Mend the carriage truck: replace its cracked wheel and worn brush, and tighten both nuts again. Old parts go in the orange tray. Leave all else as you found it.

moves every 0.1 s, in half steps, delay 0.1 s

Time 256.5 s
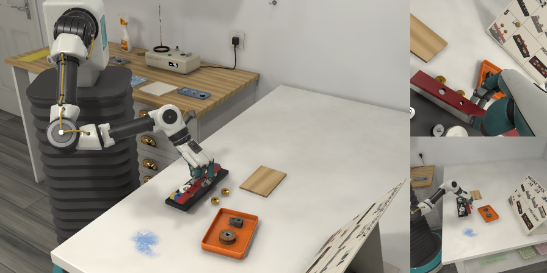C528 R497689533500600500586500449017t515528625i524559626m506560625r490543556l478542551e397656538

R496498552500502500500
R496498552
R496498550500502500500
R496498550500502500500
R495498548
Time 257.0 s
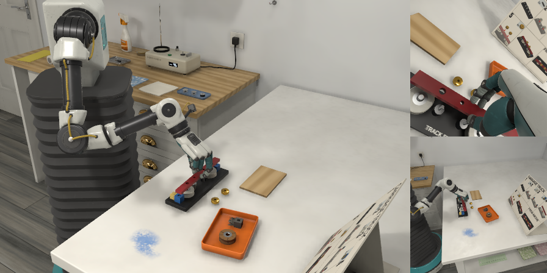C528 R496689544500600500585500447016t515528625i524559626m506560625r490543556l478542551e399666554

R496500535
R496502518
R497504506
R497506503i497488495
hold
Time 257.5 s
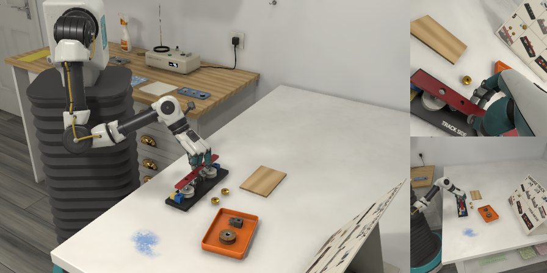C528 R496690549500600500585500447017t515528625i524560625m506560625r490543556l478542551e399669560

hold
hold
R501500504500502500500
R503502503
hold
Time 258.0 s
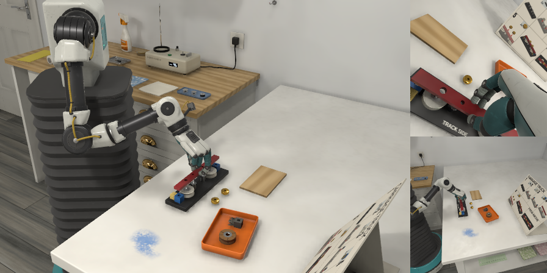C528 R496691549500600500584500446017t515528625i523560625m506560625r490543556l478542551e399669561

hold
R501496501
hold
Rt502524492i499488496
hold
R503496503
R503498503
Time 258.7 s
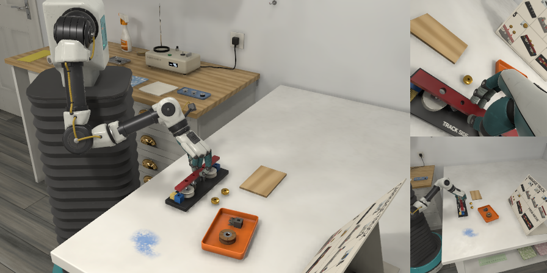C528 R496692549500600500584500446017t514528625i524560625m506560625r490543556l478542551e399669561

hold
R500500503
R500500503
R500502503
hold
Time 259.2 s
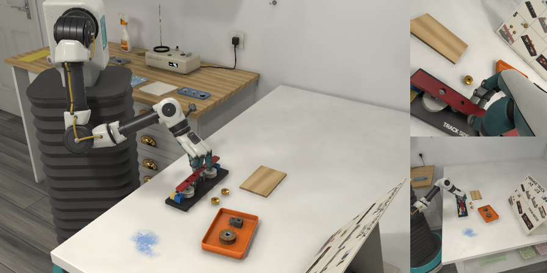C528 R496692549500600500584500446017t514528625i524560625m506560625r490543556l478542551e399669562

R500502500
hold
R499502501
R500500503
R500500503
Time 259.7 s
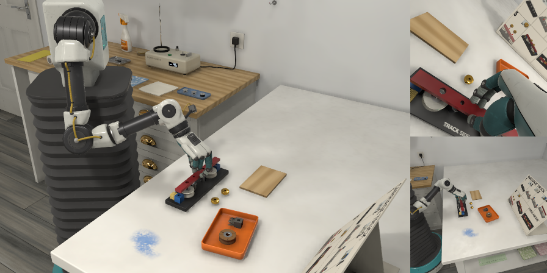C528 R496693549500600500584500446017t514528625i524560625m506560625r490543556l478542551e399669562

hold
hold
R500500503
R499504501
R499504501
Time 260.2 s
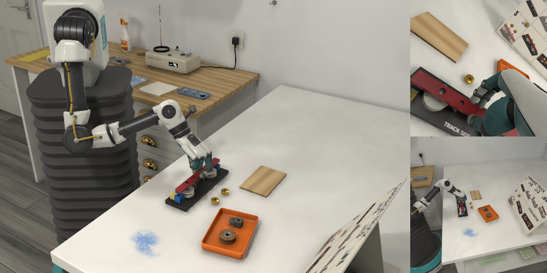C528 R496694549500600500584500446017t514528625i524560625m506560625r490543556l478542551e399670562

R500502503
R500502503
R500502503
hold
R500500503
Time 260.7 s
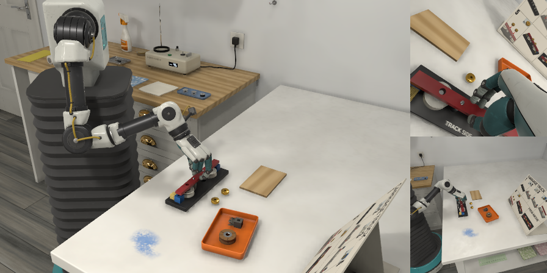C528 R496695549500600500584500446017t514528625i524560625m506560625r490543556l478542551e398670563

R500502503
R499502501
R499502501
R500502500
R500502503
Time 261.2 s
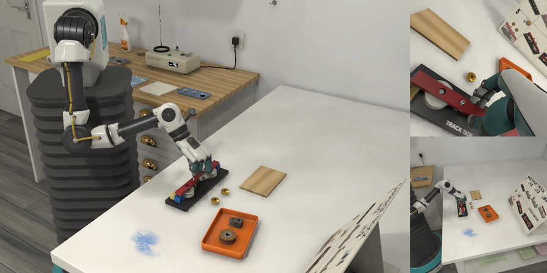C528 R496696549500600500584500446017t514528625i524560625m506560625r490543556l478542551e398670563

R500500503
R500500503
R499502501
hold
hold
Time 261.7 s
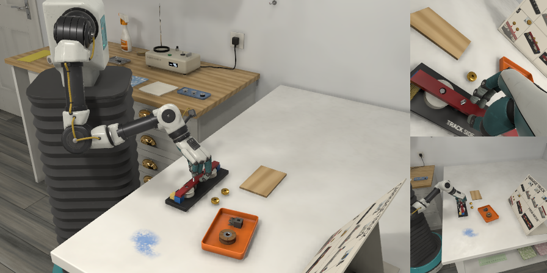C528 R496697549500600500584500446016t514528625i524560625m506560625r490543556l478542551e397670563

R500500503499502501500i497487496
hold
R500500503500502500500
hold
hold
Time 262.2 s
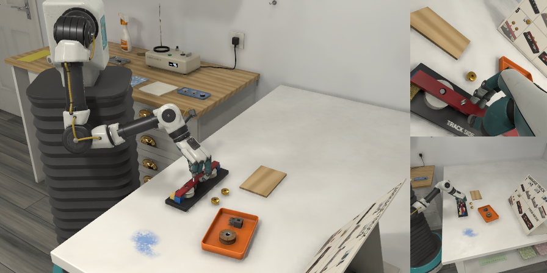C528 R496697549500600500584500445016t514528625i523559626m506560625r490543556l478542551e398670564

Rt502518495i499490496m500492497
Rt501506499i500497499m500497499
Rt500499500i500501500m500501500
Rt500497500i499503500m500503500
Rt500496500i499505500m500505500
Rt501489499i500515499m500513499r500498503l500499502
Rt501494500i500512500m500511500r500497504l500498505
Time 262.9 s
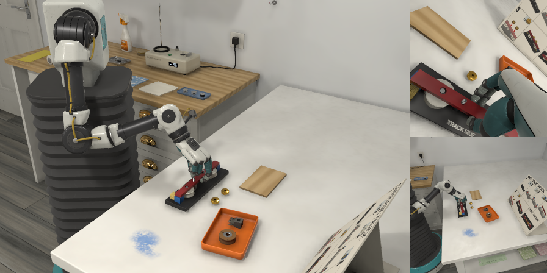C528 R496698549500600500584500445030t514522625i523567626m506567625r490542557l478541552e398670564

Rt501498500i500507500m500506501r500499505l500499504
Rm500501501r500499503
Ri500499500r500500502l500500502
Rr500500502
Rr500500502
Rr500500502l501500502
Rr500500502
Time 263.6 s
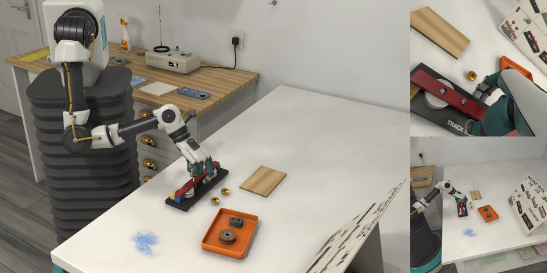C528 R496697549500600500584500445039t515520625i523573626m506574626r490541565l479540559e398670564

Rr500500502
Rr500500502l500499501
R500490503
R500478503
R501468501500498500500
R500466500
R504470496500490500500
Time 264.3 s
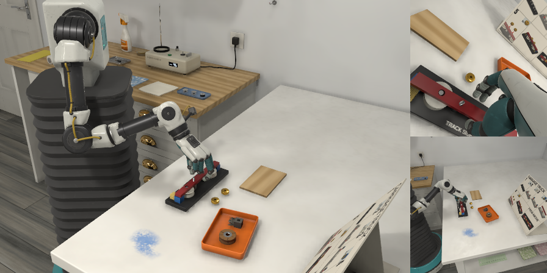C528 R496694549500600500584500446039t515520625i523573626m506574626r490540566l478539559e399669562

R508480489499480501500
R513488482499472501500
R514494477500470500500
R514494477501470499500
R515494479500468500500
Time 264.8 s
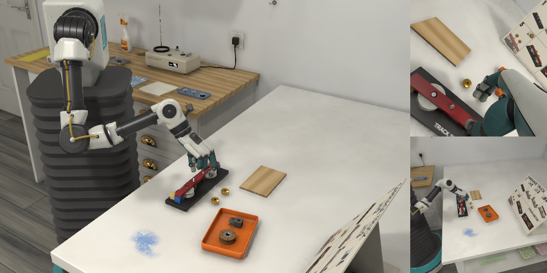C528 R498690545500600500592500462039t515520625i523573626m506574626r490540566l478539559e398663547

R518498476500466500500
R525508469500464500500
R529514462500462500500
R532516459500460500500
R528518457501460499500
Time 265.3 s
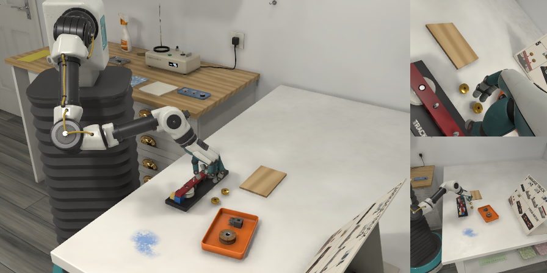C528 R504692537499600500600501491039t515520625i523573626m506574626r490540566l478539559e401652534

R527518459501460499500
R521522467501468499500
R514530483499478499500
R504532499500488500500
hold
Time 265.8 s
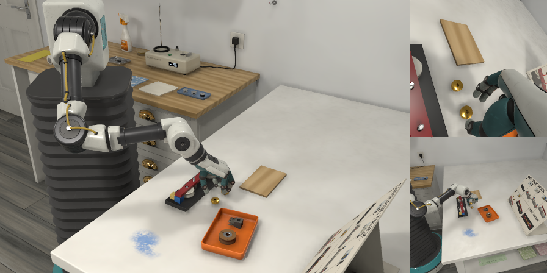C528 R509699529500600500598500517039t515520625i523573626m506574626r490540566l478539559e406650532

hold
hold
hold
R500504500
R500512500
R500516500
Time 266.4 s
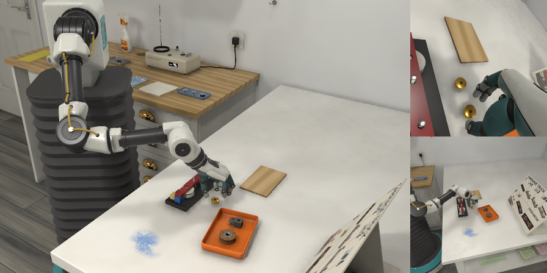C528 R509701529500600501598500519039t515520625i523573626m506574626r490540566l479539559e406651533

R499516501
R499516501
R499516501
R499510501
hold
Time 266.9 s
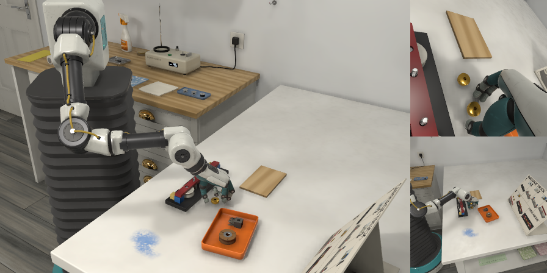C528 R509706529499600501598500518039t515520625i523573626m506574626r490540566l478539559e406653535

hold
hold
Rt500506500i500494500m500494500
hold
Rt500506500i500494500m500494500
Rt500505500i500494500m500494500
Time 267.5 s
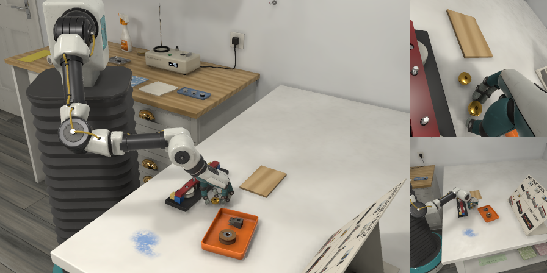C528 R509706529500600501598500518028t515525625i523568626m506568626r490540566l478539559e406653535

Rt500505500i500494500m500494500
Rt500505500i500494500m500494500
Rt500501499i500498499m500498499
Rt500508497i500496498m500497498r500500499
Rt501515496i499493498m500494497r500500497l501500497
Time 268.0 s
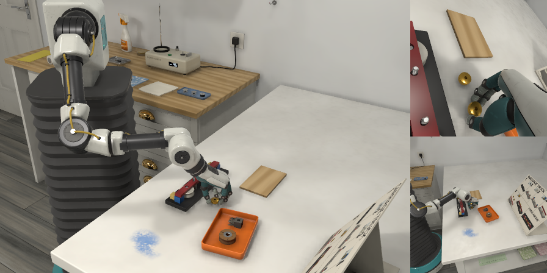C528 R509706529499600501598500518020t515528624i524563625m506563625r490540566l478539559e406653535

Rt502520494i499491497m500492496
Rt502518495r500500497
Ri498490497r500500497l501500497
R500492503m499492497
R499486501r500500497l500501498
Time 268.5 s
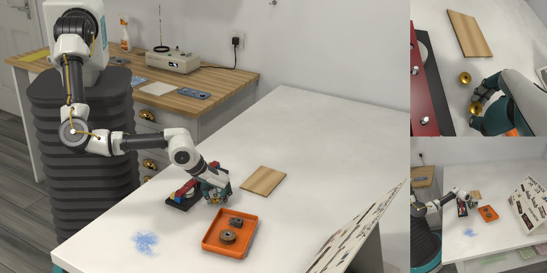C528 R509706529499600501598500518018t516529624i524563625m506562625r490540561l480539555e406653535

R500482500r500500497l500500498
R500480500
R500478503r500501498l500501498
R500478503
R497470506
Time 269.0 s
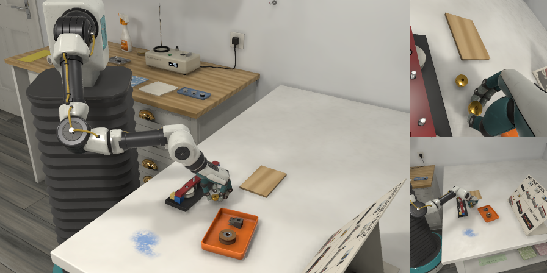C528 R509702529500600500598500518018t516529624i524563625m506562625r490541558l479540552e406651533

R494458509r499501499l500501499
R487446513
R483444514
R476452519t501518495r500501499l500501500
R468470527500502500500
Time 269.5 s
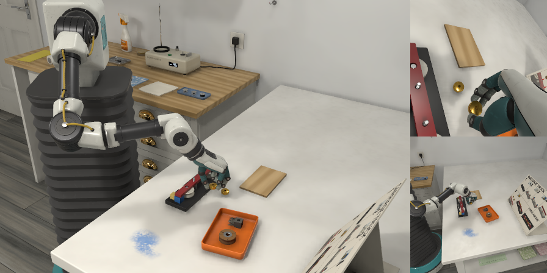C528 R506691531500600500598500518018t516529624i524563626m506562625r490542557l478541551e402643525

R459486536500504500500
R456492538500506500500
R456494538500506500500
R458494540
R465498533500504500500
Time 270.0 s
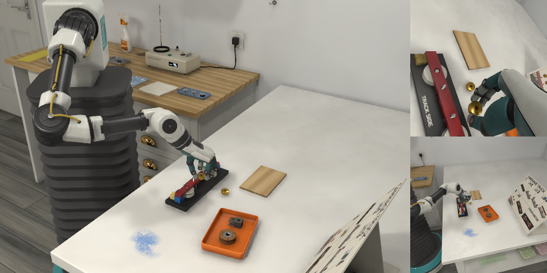C528 R496689540500600500599500514018t516530624i524563626m506562625r490543556l478542551e393635520

R479502521500506500500
R489506511
R492508509501506501500
R493506507
hold
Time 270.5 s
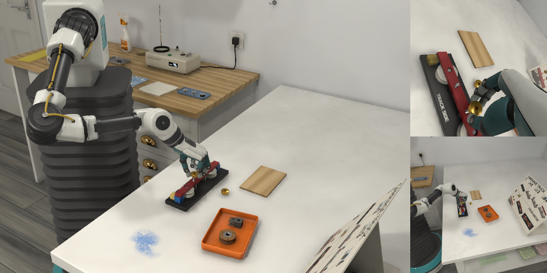C528 R492691543500600501600500510018t516530624i524563626m506562625r490543556l478542551e390636520

hold
hold
Rt500518495m500493498
hold
R503498503
hold
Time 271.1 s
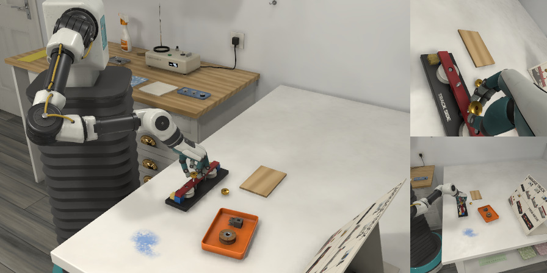C528 R492691543500600501599500510018t514530625i524563626m506563626r490543556l478542551e390636521

hold
hold
R499500504
R499502504
R499502504
R499502504
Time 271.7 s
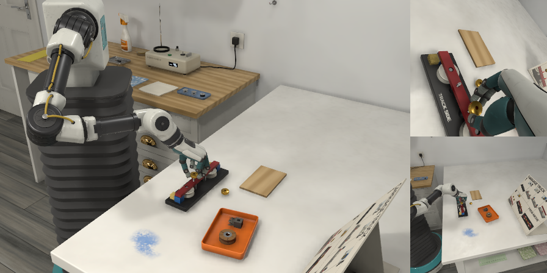C528 R492692543500600501599500510018t514530625i524563626m506563626r490543556l478542551e389638521

R500502503
R500502503t502517495
R501502501
hold
R501502501
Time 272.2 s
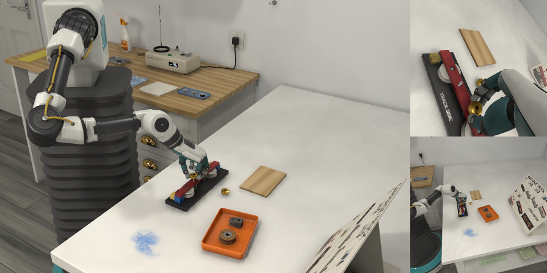C528 R491693543500600501599500510018t514530625i524563626m506563626r490543556l478542551e389639522

R503502503
R500502503
R500502503
hold
hold
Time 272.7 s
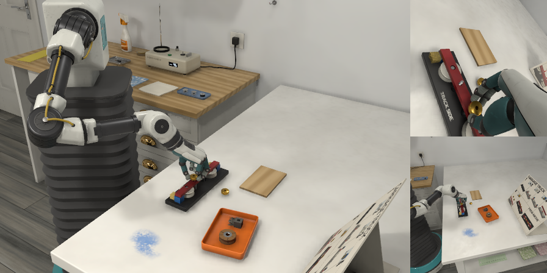C528 R491694543500600501599500510018t515530625i524563626m506563626r490543556l478542551e389640523

hold
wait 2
R501496501499514501500t503519493i498489496m500490496
R501498501499526501500t503521493i498488496
R503498503500534500500i498487496
R501500501499534499500
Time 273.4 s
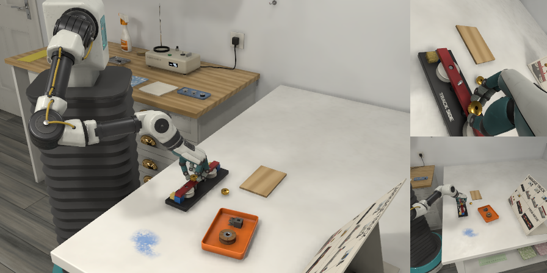C528 R492694543499600500600501499018t515530624i524563625m506562626r490543556l478542551e388646528

R501500501499536499500i498488496
R503500503500536500500
R503500503500536500500
R503498503499538501500
R501500501499538501500
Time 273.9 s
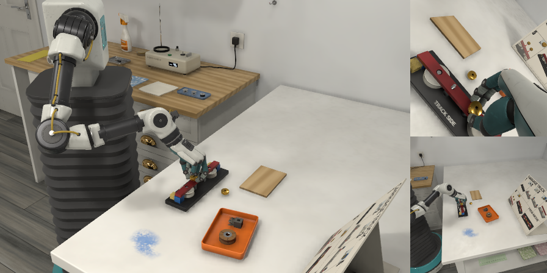C528 R492694543501600501595500470018t515530624i524562625m506562626r490543556l478542551e389658541

R503500503499540501500
R503500503500538500500
R503500503500540500500
R501500501500538500500
R501500501499540501500
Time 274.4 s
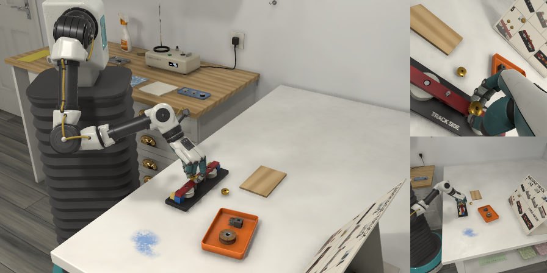C528 R492694543500600501581500441017t515530624i524562625m506562626r490543556l478542551e394667556

R501500501499538501500
R503500503499540501500
R503500503500538500500
R501500501500540500500t504522492
R501500501500538500500
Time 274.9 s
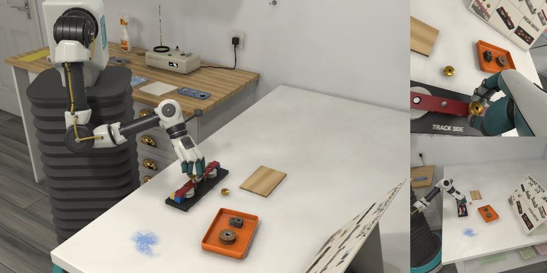C528 R492694543500600500558500418017t514530624i524562625m506562626r490543556l478542551e402671567

R501500501499538501500
R501500501499538501500
R501498501500540500500
R501500501500540500500
R501500501500540500500
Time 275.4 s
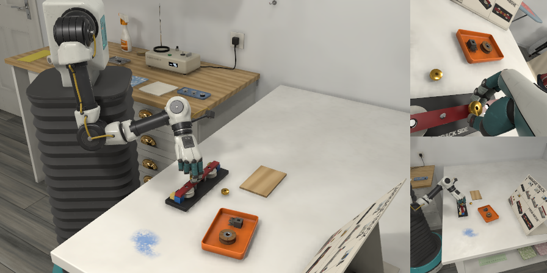C528 R492694543500600500528500404017t515530624i524562625m506562626r490543556l478542551e409672575

R501500501500538500500
R501500501501536501500
R501500501501524501500
hold
hold
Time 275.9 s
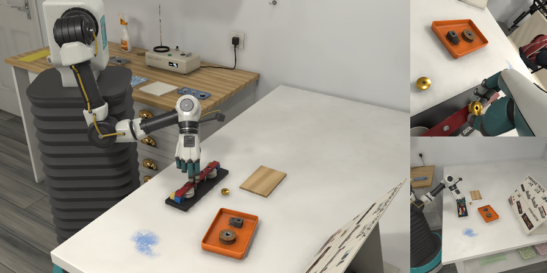C528 R492694543500600500501500400017t515530624i524562625m506562626r490543556l478542551e416671577

hold
Rt502511497i499494498m500495498
Rt499500500i500499500m500499500
Rt500498500i500502500m500502500
Rt500496500i500504500m500504500
Rt500491500i500511500m500512500r500499502l500499501
Rt500491500m500511500r500499504l501498505
Rt500496500m500506500l500499503
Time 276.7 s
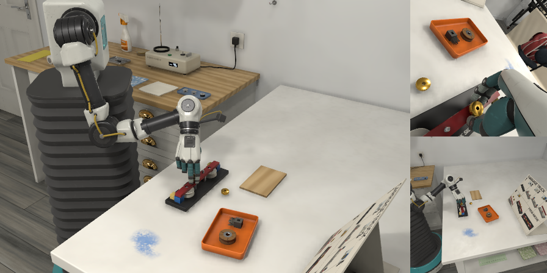C528 R492695543500600501501501400034t515522624i524570626m506571626r490542557l478541552e416671577

Rr500499506l501498503
Rl501498503
Rr500499504
Rr500500502l500500502
R500496500r500500502
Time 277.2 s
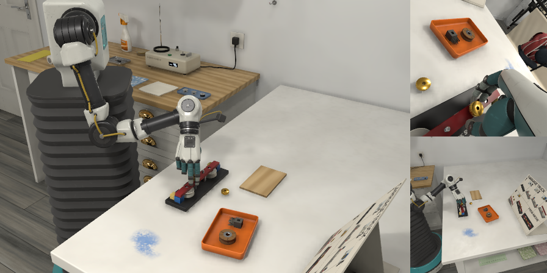C528 R492695543500600501501501400039t515520624i524574626m506574626r490540565l479538558e416671577

R500494500500486500500r500500501l500500501
R501494501500458500500l500500501
R499496501499436499500l500500501
R499496501499426499500
R497496503499424499500
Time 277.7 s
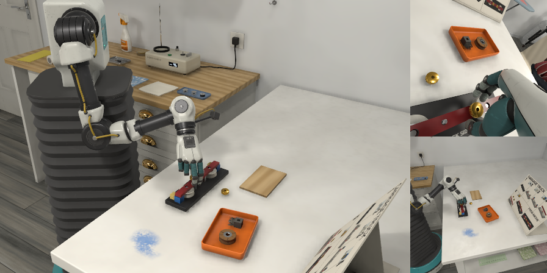C528 R492694543500600500536500407039t515520624i524574626m506574626r490540566l479539559e407672572

R500496503500424500500
R500498503500424500500
R500496503501424499500
R500498503501424499500
R500496503501424499500
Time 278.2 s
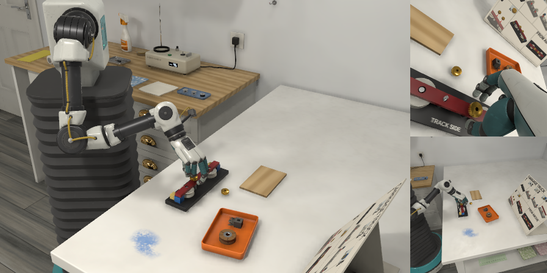C528 R492694543500600500584500446039t515520624i524574626m506574626r490540566l479539559e393665552

R500498503500426500500
R500496503500424500500
R500498503503424500500
R501496501503424500500
R500498500503426500500
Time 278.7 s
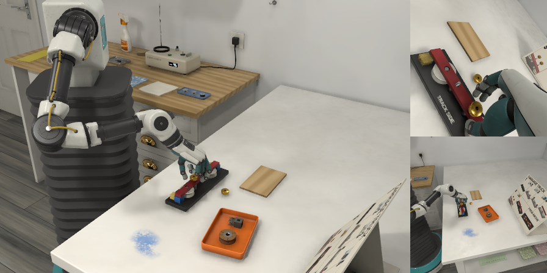C528 R492694543500600500600500506039t515520624i524574626m506574626r490540566l479539559e389644526

R501498501500426500500
R501498501500426500500
R503498500500424500500
R501496499501424501500
R503496500501426501500
